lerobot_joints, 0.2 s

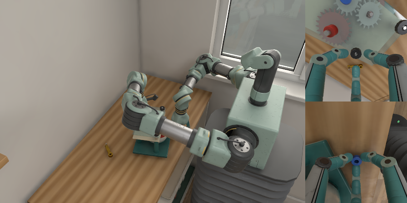R joints 74 39 -101 125 -141 96 90, 368 -156 898, 0 0 -100, -86 50 0, 20, tips 0 -17 146, 16 9 146, -16 9 147. L joints 102 9 -106 80 -104 94 -154, 533 0 1059, 0 0 -100, -97 24 0, 36, tips 0 26 147, 23 -13 146, -22 -13 147. Torso joints 456. Base. Camera 34 899 2039, 33 -69 -64, -90 -43 0
{"right_j1.pos": 74.4, "right_j2.pos": 39.5, "right_j3.pos": -101.0, "right_j4.pos": 125.0, "right_j5.pos": -141.4, "right_j6.pos": 96.1, "right_j7.pos": 89.8, "right_grip.pos": 14, "right_thumb_x.pos": 0.0, "right_thumb_y.pos": -16.5, "right_thumb_z.pos": 146.4, "right_index_x.pos": 15.9, "right_index_y.pos": 9.1, "right_index_z.pos": 146.0, "right_middle_x.pos": -16.3, "right_middle_y.pos": 9.5, "right_middle_z.pos": 146.5, "left_j1.pos": 101.6, "left_j2.pos": 9.0, "left_j3.pos": -105.7, "left_j4.pos": 80.4, "left_j5.pos": -104.3, "left_j6.pos": 93.8, "left_j7.pos": -153.8, "left_grip.pos": 25, "left_thumb_x.pos": 0.0, "left_thumb_y.pos": 26.0, "left_thumb_z.pos": 146.5, "left_index_x.pos": 22.9, "left_index_y.pos": -12.6, "left_index_z.pos": 146.5, "left_middle_x.pos": -22.4, "left_middle_y.pos": -13.4, "left_middle_z.pos": 146.6, "t1.pos": 455.6, "forward.pos": 0.0, "left.pos": 0.0, "turn_left.pos": 0.0}

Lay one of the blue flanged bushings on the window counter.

{"right_j1.pos": 74.4, "right_j2.pos": 39.5, "right_j3.pos": -101.1, "right_j4.pos": 125.0, "right_j5.pos": -141.5, "right_j6.pos": 96.1, "right_j7.pos": 89.8, "right_grip.pos": 19, "right_thumb_x.pos": 0.0, "right_thumb_y.pos": -20.5, "right_thumb_z.pos": 146.4, "right_index_x.pos": 19.9, "right_index_y.pos": 11.0, "right_index_z.pos": 146.0, "right_middle_x.pos": -20.3, "right_middle_y.pos": 11.5, "right_middle_z.pos": 146.5, "left_j1.pos": 99.3, "left_j2.pos": 9.1, "left_j3.pos": -106.0, "left_j4.pos": 80.5, "left_j5.pos": -105.9, "left_j6.pos": 92.3, "left_j7.pos": -152.2, "left_grip.pos": 26, "left_thumb_x.pos": 0.0, "left_thumb_y.pos": 26.4, "left_thumb_z.pos": 146.2, "left_index_x.pos": 22.8, "left_index_y.pos": -12.5, "left_index_z.pos": 146.5, "left_middle_x.pos": -22.9, "left_middle_y.pos": -12.6, "left_middle_z.pos": 146.4, "t1.pos": 455.5, "forward.pos": 0.0, "left.pos": 0.0, "turn_left.pos": 0.0}
